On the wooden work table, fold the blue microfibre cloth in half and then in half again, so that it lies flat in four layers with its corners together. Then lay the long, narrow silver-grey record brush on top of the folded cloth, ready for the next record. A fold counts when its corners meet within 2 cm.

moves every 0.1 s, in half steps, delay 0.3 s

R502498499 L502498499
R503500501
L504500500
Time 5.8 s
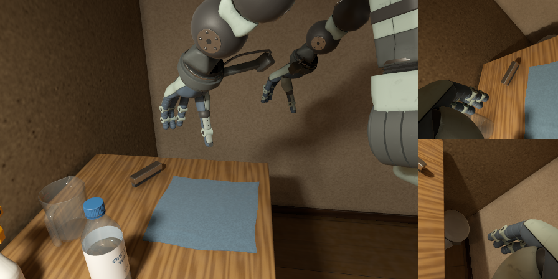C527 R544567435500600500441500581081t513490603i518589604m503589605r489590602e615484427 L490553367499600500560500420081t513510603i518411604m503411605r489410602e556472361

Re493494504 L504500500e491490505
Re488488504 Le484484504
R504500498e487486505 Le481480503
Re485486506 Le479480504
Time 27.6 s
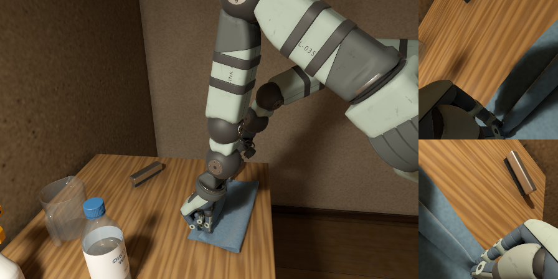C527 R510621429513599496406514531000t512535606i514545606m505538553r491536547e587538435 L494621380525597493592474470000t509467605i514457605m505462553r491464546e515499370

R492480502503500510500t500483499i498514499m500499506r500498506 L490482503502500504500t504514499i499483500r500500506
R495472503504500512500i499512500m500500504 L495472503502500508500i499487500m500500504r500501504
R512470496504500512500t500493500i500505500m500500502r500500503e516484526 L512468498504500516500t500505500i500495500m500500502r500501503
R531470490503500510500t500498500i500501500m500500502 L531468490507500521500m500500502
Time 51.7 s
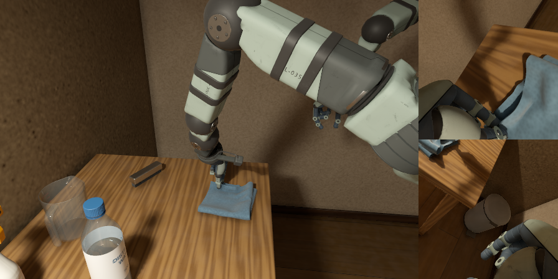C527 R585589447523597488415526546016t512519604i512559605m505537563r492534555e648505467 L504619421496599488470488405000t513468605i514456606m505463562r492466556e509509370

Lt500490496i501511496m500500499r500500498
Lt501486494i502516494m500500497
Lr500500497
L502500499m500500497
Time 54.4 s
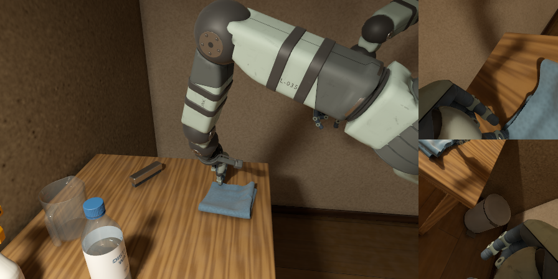C527 R585589447523597488415526546016t512519604i512559605m505537563r492534555e648505467 L505620427502600506470506405005t513473604i513448605m505462560r492465553e505515366

L502504504m500500501
L502498499
L502488499
L499472498496500500500m500501501
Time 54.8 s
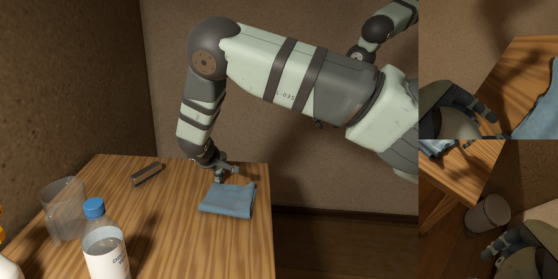C527 R585589447523597488415526546016t512519604i512559605m505537563r492534555e648505467 L504620430505599515470516406008t513475604i513446605m505463561r492467556e502519364

L499452498488500504500
L493442495483500507500
L484440490479500507500
L484452490482500505500
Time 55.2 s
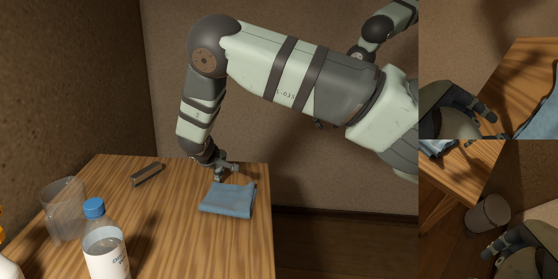C527 R585589447523597488415526546016t512519604i512559605m505537563r492534555e648505467 L504618430505599514470515406008t513475604i513446605m505463562r492467556e503517364

L491478496
hold
hold
hold
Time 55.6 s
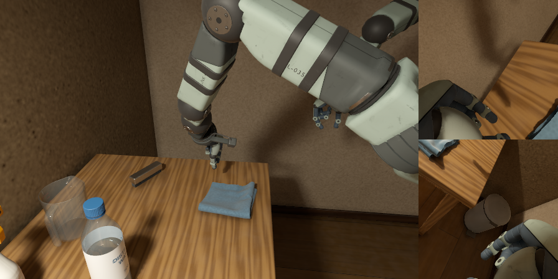C527 R585589447523597488415526546016t512519604i512559605m505537563r492534555e648505467 L501606428500600501469501405008t513475604i513446605m505464563r492467556e509504364

L479498504500482500500t500504500i500496500
L453496509500462500500t500508500i500493500
L436498511500452500500t500511500i500490500
L430498512501448502500t500512500i500489500
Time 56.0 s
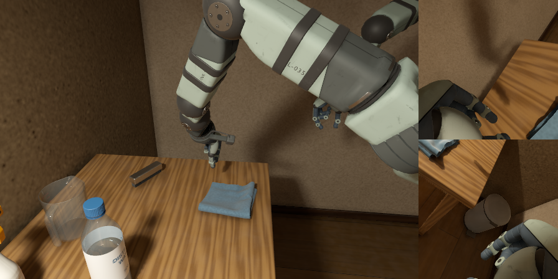C527 R585589447523597488415526546016t512519604i512559605m505537563r492534555e648505467 L500606428500600500469500405008t513475604i513446605m505464563r492467556e509504364

L426496514499444503500t500511500i500489500
L425496512498444501500t500508500i500492500
L428498513500444500500
L426496514501444502500
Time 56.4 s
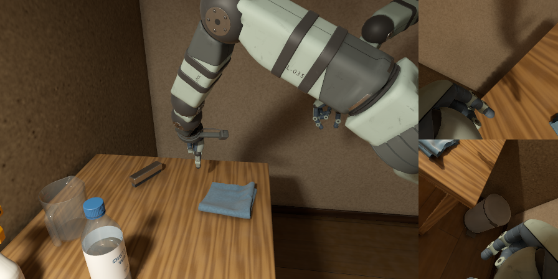C527 R585589447523597488415526546016t512519604i512559605m505537563r492534555e648505467 L487605430500600501503501400023t513485604i513436605m505464563r492467556e508505364

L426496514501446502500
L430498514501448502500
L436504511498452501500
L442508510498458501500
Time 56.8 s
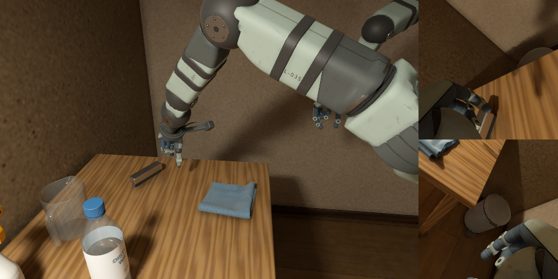C527 R585589447523597488415526546016t512519604i512559605m505537563r492534555e648505467 L470605433501600500545500411034t513493604i513428605m505464563r492467556e508508367

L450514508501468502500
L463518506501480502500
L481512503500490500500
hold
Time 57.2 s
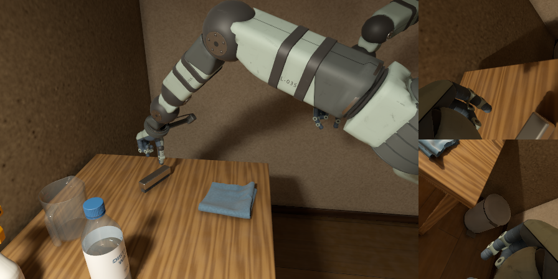C527 R585589447523597488415526546016t512519604i512559605m505537563r492534555e648505467 L455606436501600500574500433035t513493604i513428605m505464563r492467556e509515374

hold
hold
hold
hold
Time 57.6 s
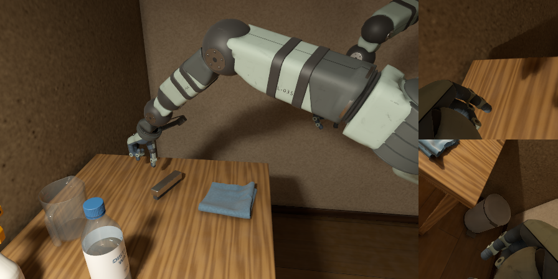C527 R585589447523597488415526546016t512519604i512559605m505537563r492534555e648505467 L450609437501600501581500441035t513493604i513428605m505464563r492467556e508521377

L522498482499496503500
L542498464499494503500
L553498454500492500500
L555500453500492500500
